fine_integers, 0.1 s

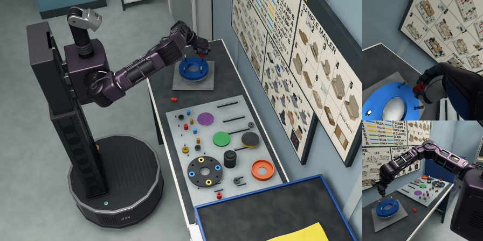R 556 73 150, -1 2 -100, 99 -10 -1, 12, tips 13 26 104, 21 51 105, 5 49 105, -9 36 48, -19 35 44. Base. Camera 129 -1400 1577, 12 61 -78, 96 -28 -7
55629,7314,14977,-23198,-20884,-154,1164,1280,2582,10445,2069,5065,10540,526,4949,10509,-884,3550,4839,-1858,3484,4416,0,0,0

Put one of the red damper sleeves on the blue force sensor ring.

56349,9231,14752,-22968,-21012,-228,0,1392,3377,10241,1903,4653,10415,512,4663,10346,-888,3553,4812,-1834,3493,4428,-15,-12,0
